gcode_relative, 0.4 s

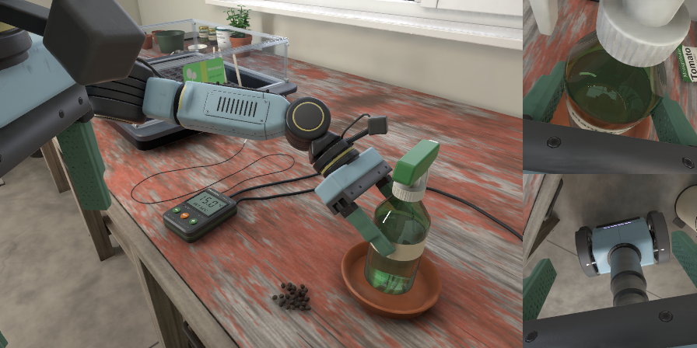R 422 -12 300, 0 0 -100, 0 -100 0, 110. L 729 235 112, 64 -54 -54, -64 -77 0, 74. Camera 578 -163 458, -9 84 -54, 100 9 -3

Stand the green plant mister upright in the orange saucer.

T2 G91 G1 X-1.1 Y-1.5 Z-6.3 A0.0 B0.0 C0.0 S62.0
